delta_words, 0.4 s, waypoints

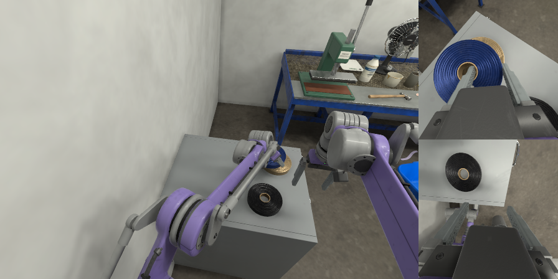R 319 554 360, 0 100 0, 98 0 -18, 80. L 297 693 575, 49 81 31, 53 0 -85, 55. Camera 774, 0 70 71, 100 0 0

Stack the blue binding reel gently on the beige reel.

R right 0 L right 38 down 21 away 6 cw 3 close 10
